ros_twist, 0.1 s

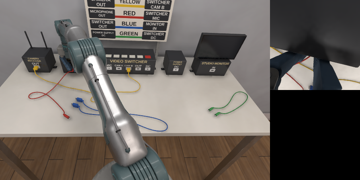R 521 551 49, -1 -1 -100, 34 -94 0, 15. Base. Camera -135 -13 637, 71 19 -68, 31 -95 5

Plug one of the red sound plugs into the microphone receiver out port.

twist: {linear: {x: -0.003, y: -0.006, z: 0.001}, angular: {x: 0.04, y: -0.07, z: 0.04}}
gripper: {position: 0.015}
cmd_vel: {linear: {x: 0.000, y: 0.000}, angular: {z: 0.00}}
